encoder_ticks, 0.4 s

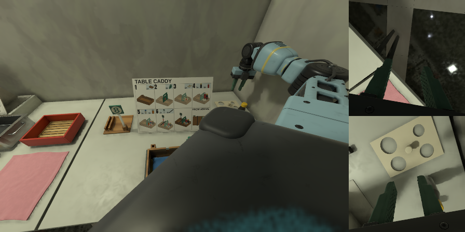R joints 96 94 -80 63 91 -91 -159, 293 -769 167, 0 0 -100, -79 -62 0, 32. L joints 98 75 -66 132 100 -103 59, 333 326 232, 0 0 -100, -1 100 0, 43. Torso joints 478. Base. Head -45 45. Camera 122 -59 551, 50 -50 -71, -71 -71 0
3145,3115,1143,2767,3078,1017,244,32,3167,2897,1299,3555,3181,873,2716,43,478,0,0,2048,1535,2561

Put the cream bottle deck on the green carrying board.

3146,3120,1144,2776,3078,1016,248,32,3166,2902,1300,3557,3181,875,2714,43,478,12,-25,2049,1537,2561
